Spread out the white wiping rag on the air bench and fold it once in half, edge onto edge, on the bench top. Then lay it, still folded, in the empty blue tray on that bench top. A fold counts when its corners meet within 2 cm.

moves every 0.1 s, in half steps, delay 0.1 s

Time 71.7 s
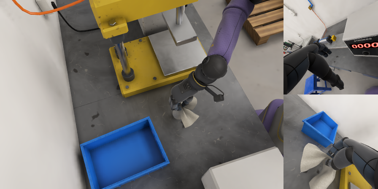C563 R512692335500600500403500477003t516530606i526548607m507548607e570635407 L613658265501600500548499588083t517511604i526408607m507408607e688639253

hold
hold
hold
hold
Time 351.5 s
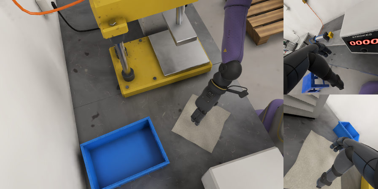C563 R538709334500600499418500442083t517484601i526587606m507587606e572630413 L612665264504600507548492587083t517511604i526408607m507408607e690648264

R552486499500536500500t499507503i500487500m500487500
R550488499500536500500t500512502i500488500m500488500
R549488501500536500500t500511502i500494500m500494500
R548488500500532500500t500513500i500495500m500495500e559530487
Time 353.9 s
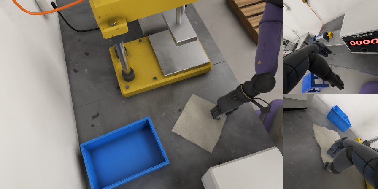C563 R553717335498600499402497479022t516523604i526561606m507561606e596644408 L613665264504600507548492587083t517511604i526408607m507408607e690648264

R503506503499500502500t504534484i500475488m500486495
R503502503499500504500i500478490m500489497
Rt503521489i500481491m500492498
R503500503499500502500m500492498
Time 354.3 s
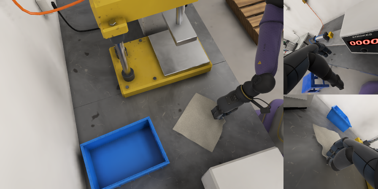C563 R553717335496600499402496479000t518538601i526551603m507551603e597644408 L612665264504600507548492587083t517511604i526408607m507408607e690648264

Rt502518491i500483492
Rt501513494i500486494m500494498
Rt501513495i500486494m500493498
hold
Rt502517492i500483492m500491497
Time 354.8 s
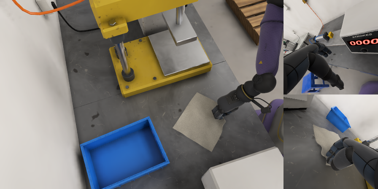C563 R553717335495600498402495479000t518538602i526551605m507551605e597644408 L612665264504600507548492587083t517511604i526408607m507408607e690648264

R503502503502500501500t503524486i500478488m500488495
Rt503526485i500477487
Rt503526484m500487494
Rt503527484i500477486
Ri500476486
hold
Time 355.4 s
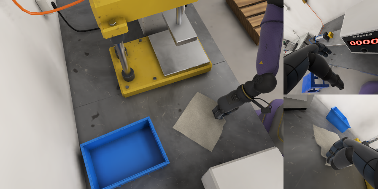C563 R553717335494600499402494479000t518538602i526550606m507550606e597644408 L612665264504600507548492587083t517511604i526408607m507408607e690648264

Rm500486494
hold
R501500504501502498500t504527483
R494478509502514494500t504528483i500476485e493498502
R486456513502524492500i500476485e493496502
R482450514500530494500m500487494e501500498
R481458516499532496500i500476485
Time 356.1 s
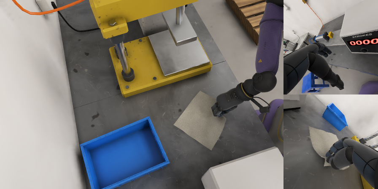C563 R551711337498600500400498491000t519538602i526549606m507549606e597644408 L612664264504600507548492587083t517511604i526408607m507408607e690648264

R479466515501534498500
R477470515500534500500t503528482m500486493
R477474515500532500500
R477478517500532500500
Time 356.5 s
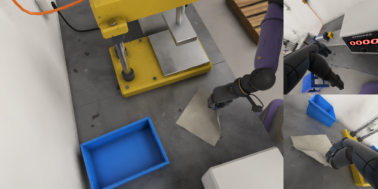C563 R546704340500600499401500517000t518538603i526548606m507548606e600647405 L612665264504600507548492587083t517511604i526408607m507408607e690648265

R479482517500534500500t504529482
R479486515500534500500e501518473
R479492515502532501500i500476484e497516472
R481494516502532501500e499516471
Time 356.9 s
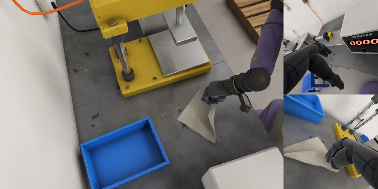C563 R541701343500600499409500541000t518538603i526548606m507548606e600650399 L612665264504600507548492587083t517511604i526408607m507408607e690648264

R481496516500534500500m500486493
R479498517500534500500
R479498517499532502500
R482498514499530502500
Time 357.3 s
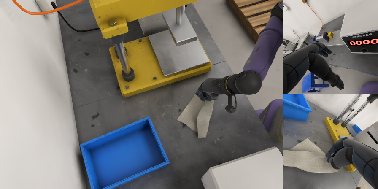C563 R536701347500600500422500562000t518538603i526548606m507548606e600654392 L612665264504600507548492587083t517511604i526408607m507408607e690648265

R491498510500520500500
hold
hold
hold
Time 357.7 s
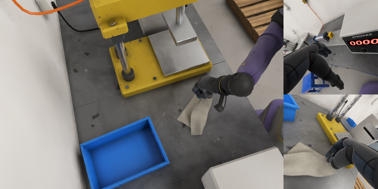C563 R534701349500600499430500571000t518538603i526548606m507548606e600655390 L612665264504600507548492587083t517511604i526408607m507408607e690648265

hold
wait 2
R495502511500508500500
R488508524502518501500
R487510527500522500500e490504491
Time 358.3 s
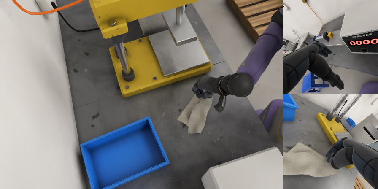C563 R533702350500600500433500574000t518538603i526548606m507548606e600655389 L612665264504600507548492587083t517511604i526408607m507408607e690648265

R487508527500522500500e484500500
R485508527500522500500i500476484e484500498
R487508526502520501500
R494504515502512501500
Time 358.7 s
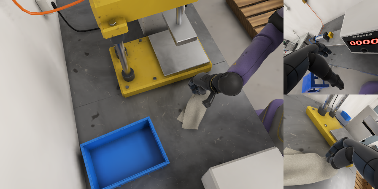C563 R529705356500600500446500584000t518538603i526548606m507548606e597655388 L612665264504600507548492587083t517511604i526408607m507408607e690648264

Rt504529481
hold
hold
R506506510498508501500
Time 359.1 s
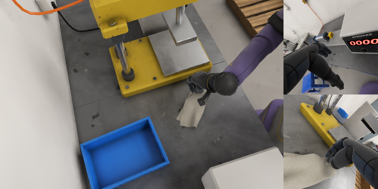C563 R529705357500600501449499586000t518538603i526548606m507548606e597656388 L612665264504600507548492587083t517511604i526408607m507408607e690648264

R508514517498514501500
R507518520500516500500e497498503
R506516518500516500500e487494511
R505508512m500488494e491494510
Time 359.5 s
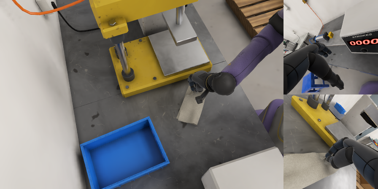C563 R530709361500600500459500591000t519540602i526546605m507546605e597655388 L612664264504600507548492587083t517511604i526408607m507408607e690648265

R505500505t503527482
hold
Ri500478485
hold
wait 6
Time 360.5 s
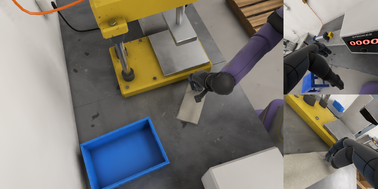C563 R530710361500600500460500592000t519540602i526545605m507545605e597655389 L612665264504600507548492587083t517511604i526408607m507408607e690648265

hold
hold
Rm500488494
hold
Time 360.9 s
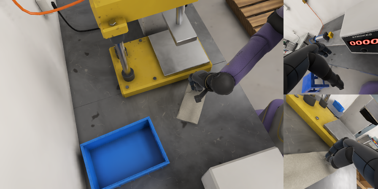C563 R530710361500600500460500592000t519540602i526545605m507545605e597655389 L612665264504600507548492587083t517511604i526408607m507408607e690648265

hold
hold
hold
hold
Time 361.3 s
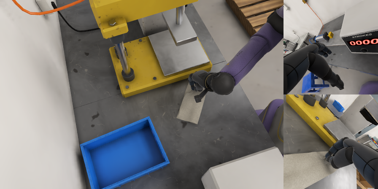C563 R530710361500600500460500592000t519541603i526545605m507545605e597655389 L612665264504600507548492587083t517511604i526408607m507408607e690648265

Rt503528482
hold
Ri500478485
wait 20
Rt502521487i500483489m500492496
Rt499501498i500499497m500505499
Rt498480503i500515501m500517501
Rt497474503i500519501m500515501
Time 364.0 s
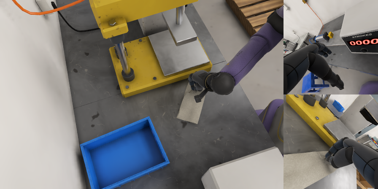C563 R530710361500600500460500592000t519540602i526548605m507548605e597655389 L612665264504600507548492587083t517511604i526408607m507408607e690648265

Rt498472503i500518501m500518501
Rt499487501i500508500m500509500
Rt500496500m500502500
Rt500501500i500499500
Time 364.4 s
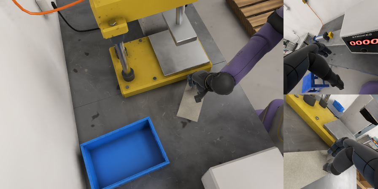C563 R530710361500600500460500592037t517514606i526566606m507566606e597655389 L612665264504600507548492587083t517511604i526408607m507408607e690648265

hold
hold
R502482501
R502460501
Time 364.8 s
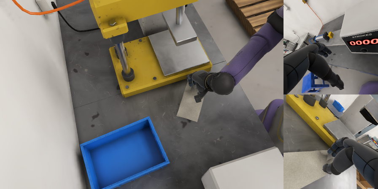C563 R530709361500600500460500592035t517515606i526565606m507565606e597655389 L612665264504600507548492587083t517511604i526408607m507408607e690648265

R504452491500494500500
R506460479500486500500
R505474464500476500500
R506486454500468500500
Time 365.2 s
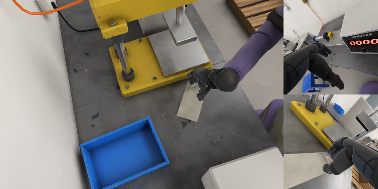C563 R530701358500600500453500589035t517515606i526565606m507565606e596654390 L612665264504600507548492587083t517511604i526408607m507408607e690648265

R507492465500474500500
R504494485e490498506
hold
hold
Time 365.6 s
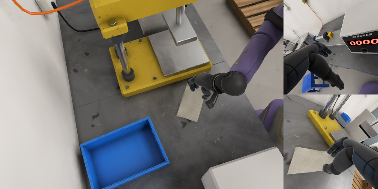C563 R531700352500600500441500581035t517515606i526565606m507565606e594654391 L612665264504600507548492587083t517511604i526408607m507408607e690648264

hold
R501502502500486500500t500498500i500503500m500503500
R499504502500470500500t500486500i500514500m500514500
R499504502499464502500t500475499i500526500m500526500
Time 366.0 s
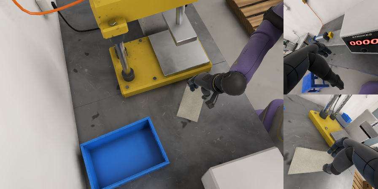C563 R531700352500600500435500576037t517514606i526567606m507567606e594652394 L612665264504600507548492587083t517511604i526408607m507408607e690648264

R499504502499464502500t500472495i500528496m500527497
R499504502500466500500i500519496m500519496
R499504502500464500500
R499504502500464500500t500497498e485472540
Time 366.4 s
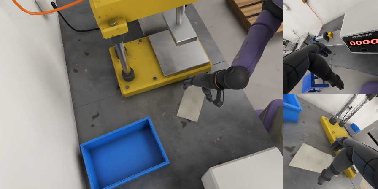C563 R530702352500600500417500556083t517485602i526596604m507596604e593648402 L612665264504600507548492587083t517511604i526408607m507408607e690648264

R499504504500466500500
R497504503498466499500
R498504501498464501500
R499502502499464502500
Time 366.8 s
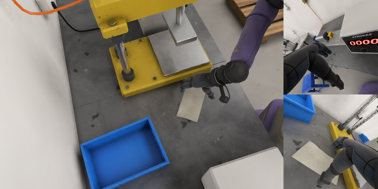C563 R529704353500600500405500532083t517484601i526597603m507597603e590641410 L612665264504600507548492587083t517511604i526408607m507408607e690648264

R499504502500466500500
R499504502500466500500e474466526
R499504504500464500500
R499504504500464500500
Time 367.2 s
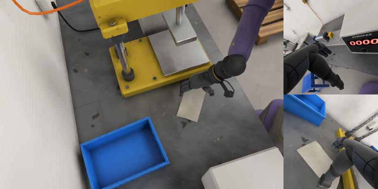C563 R529705353500600500400500506083t517483601i526597603m507597603e585634416 L612664264504600507548492587083t517511604i526408607m507408607e690648264

R499504502500466500500
R498504501499466502500
R498504501499466502500
R499504502500466500500
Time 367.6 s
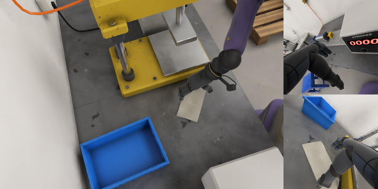C563 R528707353499600500402499479083t517483601i526597603m507597603e580628420 L612665264504600507548492587083t517511604i526408607m507408607e690648264

R499504502500464500500e463464509
R497504503500464500500
R499504502500466500500
R499504502500466500500
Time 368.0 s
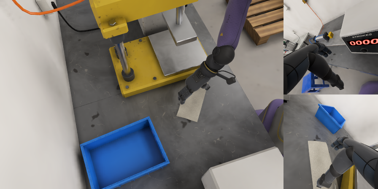C563 R527708354500600500411499454083t517483601i526597603m507597603e572620421 L612665264504600507548492587083t517511604i526408607m507408607e690648264

R499502502500464500500
R499504502500466500500
R499504502500468500500
R502500501499480502500
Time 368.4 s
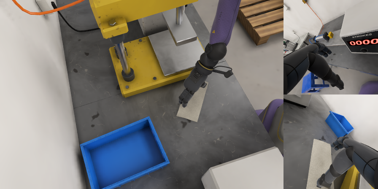C563 R526710354500600500426499432083t517483601i526597603m507597603e564614420 L612665264504600507548492587083t517511604i526408607m507408607e690648264

hold
hold
hold
R505518503500498500500
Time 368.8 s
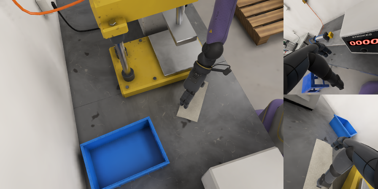C563 R526710354499600499431499428083t517483601i526597603m507597603e564614420 L612665264504600507548492587083t517511604i526408607m507408607e690648264

R508538502501496498500
R506538500
R504528499
R503516497499504502500
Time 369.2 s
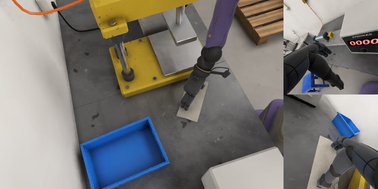C563 R527717354500600499432500427083t517483601i526597603m507597603e565620417 L612665264504600507548492587083t517511604i526408607m507408607e690648264

R503506490500510500500t500499500i500501500m500501500
R503506482501518498500t501500500
R501506473501522498500t502500500i500501499m500501499e512530487
R502506468501526498500i500501499e515534483
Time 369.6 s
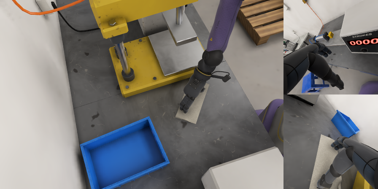C563 R527718351499600499426499433083t515481600i526599603m507599603e568624416 L612665264504600507548492587083t517511604i526408607m507408607e690648264

R503506466500530500500t502500500i500501499m500501499e520542478
R503506466502530501500i500501500m500501500e525546476
R503506464502530501500t503500500i500502500m500502500
R501506463500530500500
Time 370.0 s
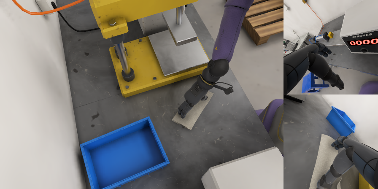C563 R526718343499600499413499450083t516480599i526600602m507600602e572633411 L612665264504600507548492587083t517511604i526408607m507408607e690648264

R501506465500530500500t502499500
R503506466500530500500t502499500i500501500m500501500
R503506464500530500500i500501499m500501499
R501506463500530500500t502500500
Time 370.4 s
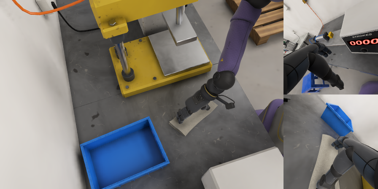C563 R526718335499600499405499470083t516479599i526602601m507602601e578643403 L612665264504600507548492587083t517511604i526408607m507408607e690648264

R501508465500530500500t502499499i500502498m500502498
R502506468500528500500i500502499m500502499
R504506470500526500500t503500499e513530452
R503506474500524500500
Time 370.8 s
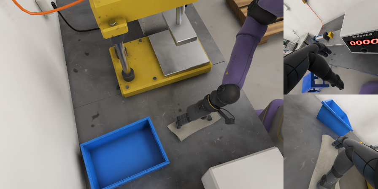C563 R525718327499600500400499491083t517478598i526603600m507603600e581650392 L612665264504600507548492587083t517511604i526408607m507408607e690648264

R503504480500518500500
R503498490500510500500t502500500
R504486499t502500500i500499500m500499500
R504456501
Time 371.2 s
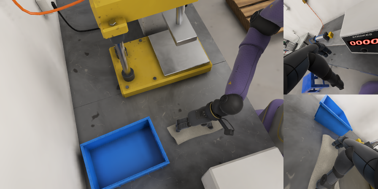C563 R525718323499600500400499501083t519479598i526604600m507604600e583653388 L612665264504600507548492587083t517511604i526408607m507408607e690648264

R503430505t499502502i500494504m500494504
R511432521500492500500t498511507i500489507m500489507
R521448539500482500500i500489506m500489506
R526468557500472500500i500488503m500488503e493448583
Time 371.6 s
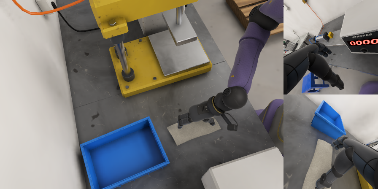C563 R527706326499600500400499497083t518484602i526595605m507595605e582648397 L612665264504600507548492587083t517511604i526408607m507408607e690648264

R532480566500468500500t499512503i500488501m500488501e495434590
R534484569500466500500t499511502i500488500m500488500
R535486569501466498500i500488500m500488500
R535488569501466498500t500510500i500495500m500495500
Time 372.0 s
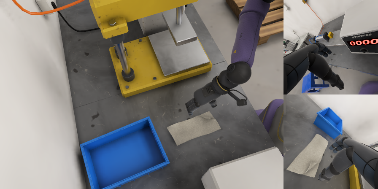C563 R533702340500600500404500473068t517497606i526581607m507581607e582633416 L612664264504600507548492587083t517511604i526408607m507408607e690648265

R533488564500468500500t500509500i500495500m500495500
R521492539500480500500t500502500m500498500
R509496513t501513500i500486498m500492499
Rt500503500i500497500m500499500
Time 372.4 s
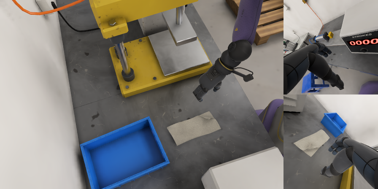C563 R539700351500600500410500456054t517505606i526574607m507574607e583622424 L612664264504600507548492587083t517511604i526408607m507408607e690648264

Rt501518498i500487498m500494499
R501498498500498500500t500501499i500495500m500495500
R495502478502488499500t500510499i500488500m500488500
R489508454505476495500t499509500i500489501m500489501e425494472
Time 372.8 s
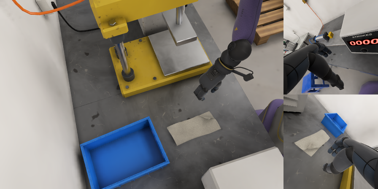C563 R538700350501600500411501454033t517516605i526565606m507565606e580622423 L612664264504600507548492587083t517511604i526408607m507408607e690648264

R484510444506470493500t500503500i500499500m500500501
R484508444506468493500t501516496i500491497m500496499
R488508445506468493500t500503500i500497500m500497500
R488508445505468495500
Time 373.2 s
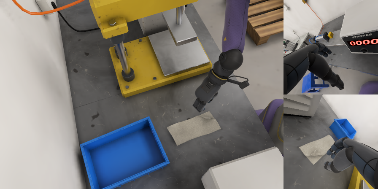C563 R535703338505600505424507435013t517528604i526557606m507557606e561620414 L612665264504600507548492587083t517511604i526408607m507408607e690648264

R485508446505470495500t500503500i500495499m500498500
R485510446506470493500t502520492i500485493m500492497
R486514451506472493500t500505499i500496499m500498500
R490516460505476495500t499492503i500504502m500504502
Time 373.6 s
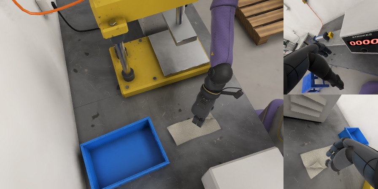C563 R531706326508599511442513420000t518538602i526548604m507548604e549620402 L612665264504600507548492587083t517511604i526408607m507408607e690648264

R496524476502486499500t499488504
R500532492
R504536499
R504534501t500494500i500505500m500505500
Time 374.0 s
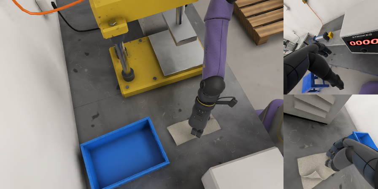C563 R530713321508599514449516415012t517527606i526554607m507554607e549625397 L612665264504600507548492587083t517511604i526408607m507408607e690648265

R503518503495498503500
R506504508493498504500t500495500i500504500m500504500
R509502513493500502500t500494500i500508500m500508500
R510502515495500503500i500509500m500509500
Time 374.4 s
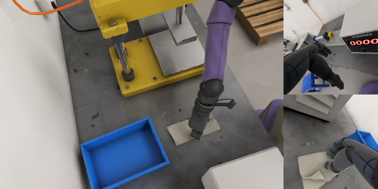C563 R530716322506599510450511414021t517521606i526558606m507558606e551627398 L612665264504600507548492587083t517511604i526408607m507408607e690648265

R510502515495498503500t500492500i500512500m500512500
R509500513497498503500t500495500i500510500m500510500
R507500512498500501500t500492500i500514500m500514500
R508500510498500501500
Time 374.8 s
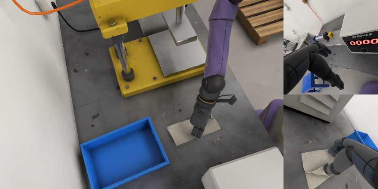C563 R532716324503600506450507414040t516514606i526569606m507569606e554627401 L612665264504600507548492587083t517511604i526408607m507408607e690648265

R510500511498500501500t500491500i500513500m500513500
R510500511498500501500i500510500m500510500
R507500512t500491500i500511499m500511499
R508500510499498502500t500492500i500509499m500509499
